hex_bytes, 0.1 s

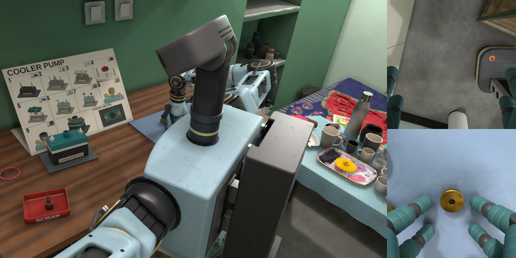R 11 784 1189, 0 100 1, 64 0 -76, 40, tips 19 -28 131, 19 28 131, -19 28 131, -19 -28 131. L -399 590 314, 0 100 0, 44 0 90, 112, tips 19 66 131, 19 -66 131, -19 -66 131, -19 66 131. Base. Camera 811, 6 55 84, 99 -11 0

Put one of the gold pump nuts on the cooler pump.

7FD80380A800800800A45800800800800800800800800800800800800800800800800800800000800800800800800800800800800800800800800800800
